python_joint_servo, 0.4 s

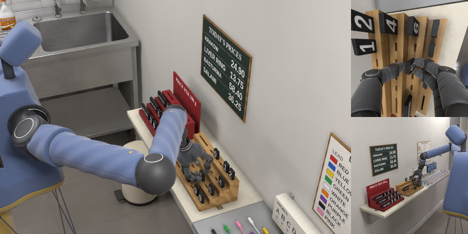R joints 121 64 -124 129 -68 -16 -24, 685 -389 94, 42 -4 -91, -90 7 -42, 23, tips 0 -24 177, 15 22 178, -15 22 178. Torso joints 645. Base. Camera -111 -1680 1449, 38 72 -58, 89 -46 1
arm.servo_j([2.116, 1.117, -2.161, 2.252, -1.184, -0.283, -0.425])
arm.gripper.move(0.023)
arm.move_thumb(0.000, -0.024, 0.177)
arm.move_index(0.015, 0.022, 0.178)
arm.move_middle(-0.015, 0.022, 0.178)
torso.move(0.645)
base.move(0.000, 0.000, 0.000)

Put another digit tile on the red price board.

arm.servo_j([2.116, 1.118, -2.162, 2.251, -1.184, -0.282, -0.426])
arm.gripper.move(0.000)
arm.move_thumb(0.000, -0.015, 0.177)
arm.move_index(0.015, 0.015, 0.178)
arm.move_middle(-0.015, 0.015, 0.178)
